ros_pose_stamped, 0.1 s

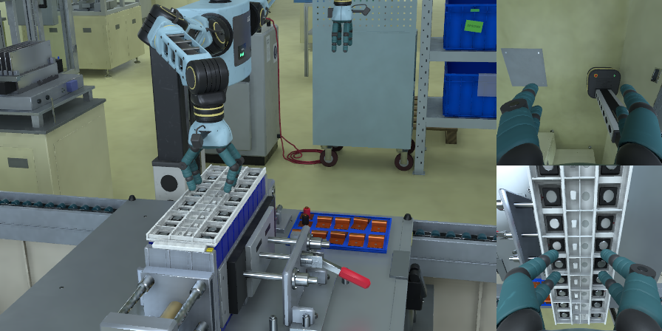R 246 -746 239, 0 0 -100, -100 0 0, 58, tips 19 -37 131, 19 38 131, -19 37 131, -19 -37 131. L 370 341 338, 0 0 -100, 0 -100 0, 112, tips 19 66 131, 19 -66 131, -19 -66 131, -19 66 131. Base. Camera 666 -2009 734, -25 91 -33, 97 25 -3
right_pose: {position: {x: 0.2458, y: -0.7458, z: 0.2388}, orientation: {x: 0.707, y: -0.707, z: 0.001, w: 0.002}}
right_gripper: {position: 0.0580}
right_thumb: {thumb_x: 0.0186, thumb_y: -0.0365, thumb_z: 0.1307}
right_index: {index_x: 0.0186, index_y: 0.0377, index_z: 0.1310}
right_middle: {middle_x: -0.0186, middle_y: 0.0371, middle_z: 0.1310}
right_ring: {ring_x: -0.0186, ring_y: -0.0369, ring_z: 0.1309}
left_pose: {position: {x: 0.3704, y: 0.3413, z: 0.3375}, orientation: {x: -1.000, y: 0.000, z: 0.001, w: 0.000}}
left_gripper: {position: 0.1117}
left_thumb: {thumb_x: 0.0186, thumb_y: 0.0661, thumb_z: 0.1310}
left_index: {index_x: 0.0186, index_y: -0.0662, index_z: 0.1310}
left_middle: {middle_x: -0.0186, middle_y: -0.0662, middle_z: 0.1310}
left_ring: {ring_x: -0.0186, ring_y: 0.0661, ring_z: 0.1310}
base: {forward: 0.0000, left: 0.0000, turn_left: 0.000}

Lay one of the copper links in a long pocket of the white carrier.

right_pose: {position: {x: 0.2450, y: -0.7450, z: 0.2563}, orientation: {x: 0.707, y: -0.707, z: 0.001, w: 0.001}}
right_gripper: {position: 0.0576}
right_thumb: {thumb_x: 0.0186, thumb_y: -0.0368, thumb_z: 0.1307}
right_index: {index_x: 0.0186, index_y: 0.0373, index_z: 0.1311}
right_ring: {ring_x: -0.0186, ring_y: -0.0377, ring_z: 0.1309}
left_pose: {position: {x: 0.3702, y: 0.3417, z: 0.3375}, orientation: {x: -1.000, y: -0.001, z: 0.000, w: 0.000}}
